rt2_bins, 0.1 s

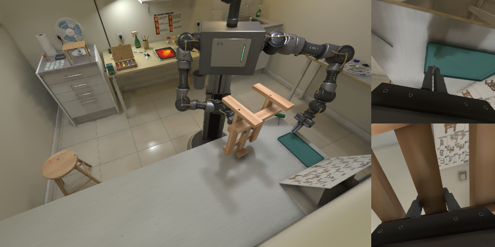R 480 115 251, 83 56 1, -56 83 0, 48. L 307 510 65, 25 -39 -88, 89 44 6, 6. Base. Camera 1135 -186 975, -69 -6 -73, -7 100 -2

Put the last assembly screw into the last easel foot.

0 128 128 128 128 128 128 167 131 127 147 132 113 102 254 128 128 128
